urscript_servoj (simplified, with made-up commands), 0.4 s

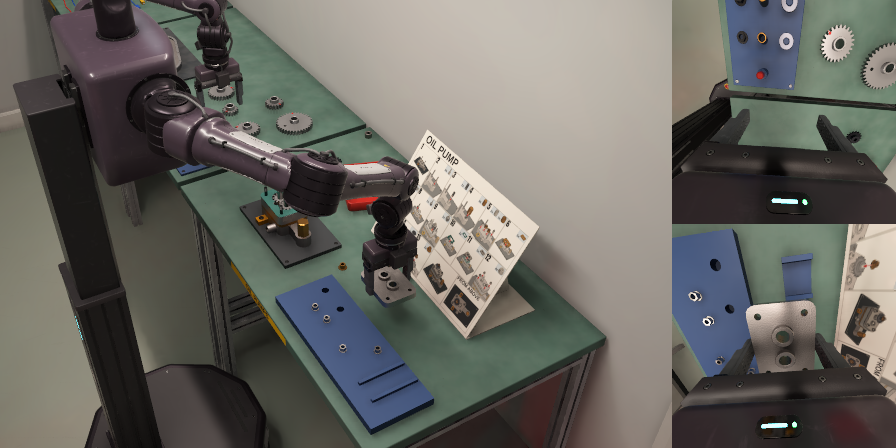R joints 85 64 -114 91 -62 -3 28, 453 -381 77, 0 0 -100, 100 -2 0, 84. L joints 100 80 -114 119 -77 -5 38, 371 353 172, 0 0 -100, 100 1 0, 98. Torso joints 896. Base. Camera -247 -1406 1256, 37 68 -63, 87 -49 0
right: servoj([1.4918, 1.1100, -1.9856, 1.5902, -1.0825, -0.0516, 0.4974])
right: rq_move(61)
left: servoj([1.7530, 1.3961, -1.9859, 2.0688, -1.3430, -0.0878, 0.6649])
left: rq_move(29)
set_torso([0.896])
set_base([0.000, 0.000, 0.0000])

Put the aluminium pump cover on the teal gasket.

right: servoj([1.5048, 0.9945, -1.9222, 1.7934, -1.1825, -0.1290, 0.7937])
right: rq_move(84)
left: servoj([1.7570, 1.3985, -1.9834, 2.0713, -1.3488, -0.0850, 0.6656])
set_torso([0.893])
set_base([0.000, 0.000, -0.0002])
